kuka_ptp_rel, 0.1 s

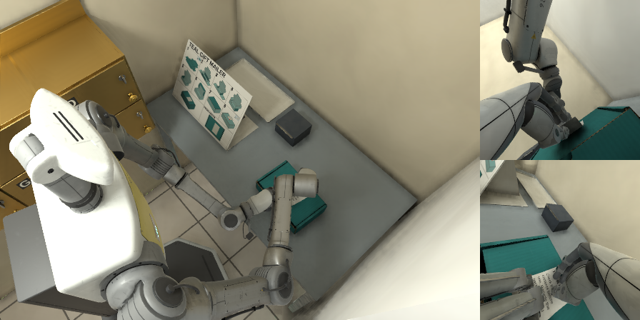R joints 39 14 -55 75 33 -58 15, 645 13 894, -10 -8 -99, 73 67 -13, 12, tips 16 36 134, 25 64 135, 7 65 135, -11 65 131. L joints 16 11 -66 66 -85 -65 121, 571 -2 913, 81 1 -58, -58 -2 -81, 11, tips 16 -34 134, 25 -60 135, 6 -62 134, -11 -59 131. Torso joints 940. Base. Camera 223 -366 2146, 19 42 -89, 89 -45 -2

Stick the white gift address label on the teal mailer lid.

R: GRIP(20.4)
L: GRIP(32.0)
L: SET_thumb({thumb_x -0.4, thumb_y 1.9, thumb_z -0.4})
L: SET_index({index_x -0.4, index_y -0.2, index_z -1.3})
L: SET_ring({ring_x 0.0, ring_y 1.1, ring_z -1.1})
